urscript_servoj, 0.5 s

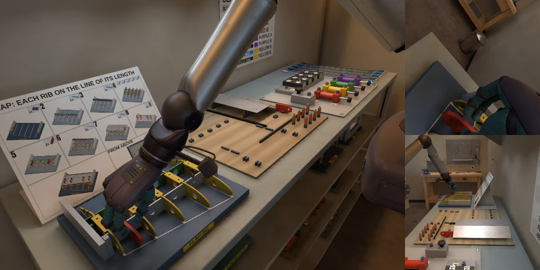R joints -16 53 33 97 -49 0 -17, 457 427 69, 29 4 -96, 0 100 4, 18, tips 15 31 124, 23 63 125, 6 64 125, -10 40 61, -22 40 55. Torso joints 759. Base. Camera 76 590 444, 63 -62 -46, -72 -69 -7
servoj([-0.2875, 0.9273, 0.5819, 1.6881, -0.8526, 0.0033, -0.2959])
rq_move(208)
set_thumb([0.015, 0.031, 0.124])
set_index([0.023, 0.063, 0.125])
set_middle([0.006, 0.064, 0.125])
set_ring([-0.010, 0.040, 0.061])
set_little([-0.022, 0.040, 0.055])
set_torso([0.759])
set_base([0.000, 0.000, 0.0000])

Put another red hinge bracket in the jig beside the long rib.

servoj([0.1189, 0.9278, 0.9114, 1.7934, -0.9238, 0.1712, -0.4455])
rq_move(191)
set_thumb([0.015, 0.028, 0.124])
set_index([0.023, 0.066, 0.125])
set_middle([0.006, 0.065, 0.125])
set_ring([-0.010, 0.040, 0.065])
set_little([-0.021, 0.040, 0.059])
set_base([0.000, 0.000, 0.0004])
